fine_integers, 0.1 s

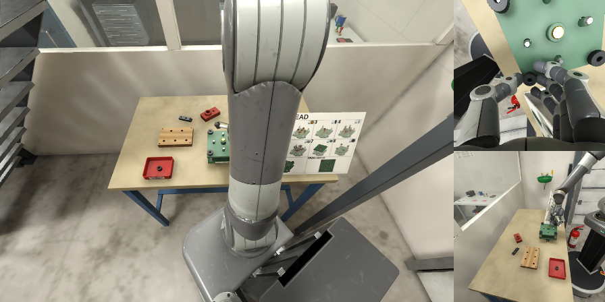R 352 -205 124, 0 0 -100, 56 -83 0, 23, tips 0 -23 175, 30 15 176, 0 23 178, -30 14 176. Base. Head -36 55. Camera -2 114 796, 46 -34 -82, -59 -81 0
35196,-20480,12381,-30009,-9207,-25,2256,0,-2319,17528,3035,1505,17587,0,2267,17845,-3034,1393,17627,0,0,0,-6295,9598

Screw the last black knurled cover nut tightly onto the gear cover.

35342,-20464,12367,-31283,-2633,-32,759,0,-1389,17209,3034,1512,17591,0,1378,17607,-3034,1360,17629,-14,0,-3,-6291,9598
